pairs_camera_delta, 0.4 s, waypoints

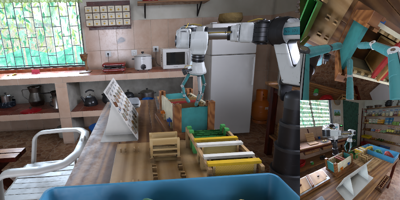R 216 7 1086, 2 90 44, -14 -43 89, 39, tips 0 -26 199, 23 13 200, -23 13 200. Base. Camera 496, -4 -96 -26

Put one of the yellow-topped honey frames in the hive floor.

position x=+27 y=+70 z=-169 rotation rx=-7.6 ry=+3.7 rz=+0.3 grip=-1 thumb thumb_x=+0 thumb_y=+0 thumb_z=+0 index index_x=-1 index_y=+0 index_z=+0 middle middle_x=+0 middle_y=+0 middle_z=+0 | base forward=+0 left=+0 turn_left=+0.0
